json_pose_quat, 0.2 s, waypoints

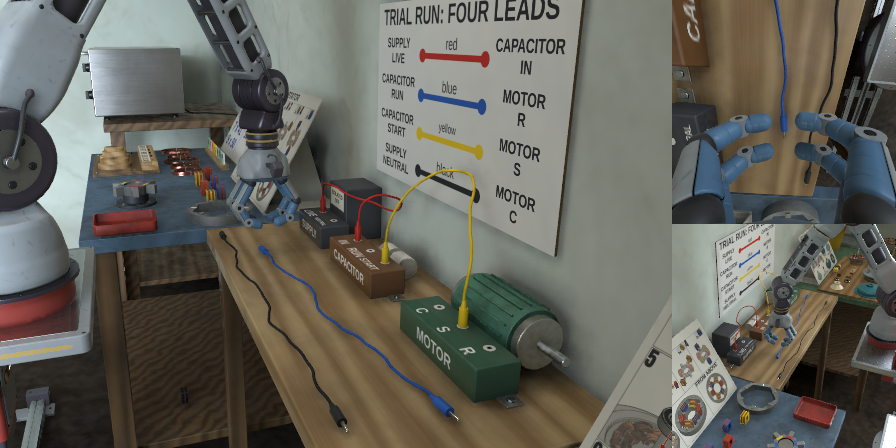R 695 227 61, 0 -1 -100, -99 -11 0, 22, tips 18 -19 131, 18 19 131, -18 19 131, -18 -19 131. Base. Camera 447 -867 404, 32 90 -29, 94 -34 0
{"arm": {"position": [0.695, 0.227, 0.061], "rotation": [0.003, 0.744, -0.668, 0.002], "gripper": 0.022, "thumb": [0.018, -0.019, 0.131], "index": [0.018, 0.019, 0.131], "middle": [-0.018, 0.019, 0.131], "ring": [-0.018, -0.019, 0.131]}, "base": [0.000, 0.000, 0.000]}

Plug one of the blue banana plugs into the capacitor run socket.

{"arm": {"position": [0.696, 0.227, 0.035], "rotation": [0.003, 0.743, -0.669, 0.000], "gripper": 0.023, "middle": [-0.018, 0.020, 0.131], "ring": [-0.018, -0.020, 0.131]}}
